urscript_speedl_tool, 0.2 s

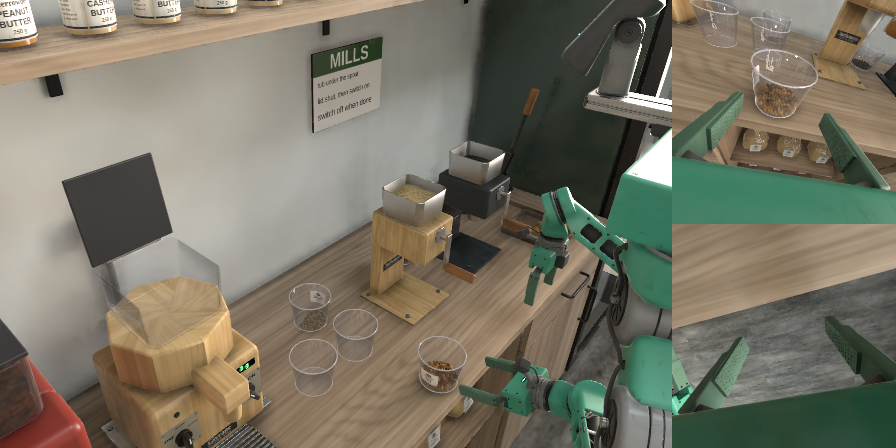R 526 852 1089, 0 100 0, 68 0 74, 104. L 326 918 858, -69 34 64, 68 0 74, 104. Base. Camera 988, 0 52 86, 100 0 0

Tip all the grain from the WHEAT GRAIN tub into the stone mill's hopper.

speedl(in_tool([0.000, 0.000, 0.000, 0.00, 0.00, 0.00]), a=5) # right
rq_move(0) # right
speedl(in_tool([0.000, 0.000, 0.000, 0.00, 0.00, 0.00]), a=5) # left
rq_move(0) # left
set_base([0.000, -0.014, 0.00])
